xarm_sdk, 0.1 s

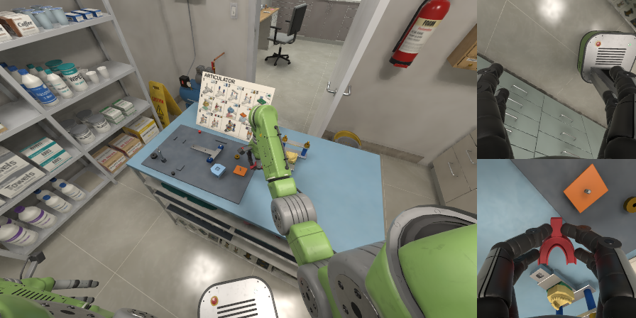R 557 -175 93, 0 0 -100, 96 27 0, 9, tips 19 -12 146, 18 13 146, -18 32 146, -18 -31 146. L 202 462 86, 0 0 -100, 0 -100 0, 126, tips 18 74 147, 18 -74 147, -18 -74 147, -18 74 147. Base. Head -10 50. Camera 108 -13 698, 63 -11 -77, -17 -98 0
right.set_servo_cartesian([556.5, -174.6, 93.4, 179.9, 0.2, 105.8])
right.set_gripper_position(58)
right.move_thumb(18.8, -11.8, 145.7)
right.move_index(18.4, 12.8, 146.3)
right.move_middle(-18.4, 31.6, 146.0)
right.move_ring(-18.4, -31.3, 146.0)
left.set_servo_cartesian([202.5, 462.1, 86.2, 179.9, 0.1, 0.0])
left.set_gripper_position(850)
left.move_thumb(18.4, 74.0, 146.6)
left.move_index(18.4, -74.1, 146.5)
left.move_middle(-18.4, -74.1, 146.5)
left.move_ring(-18.4, 74.1, 146.5)
base.move(0.0, 0.0, 0.0)
head.move(-10.0, 50.3)

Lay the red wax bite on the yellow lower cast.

right.set_servo_cartesian([568.1, -230.0, 97.7, 180.3, 0.6, 118.8])
right.set_gripper_position(0)
right.move_thumb(18.8, 0.9, 140.8)
right.move_index(18.4, -6.2, 137.3)
right.move_middle(-18.4, 13.6, 142.0)
right.move_ring(-18.4, -11.7, 141.3)
left.set_servo_cartesian([202.4, 462.2, 86.1, 179.9, 0.1, 0.0])
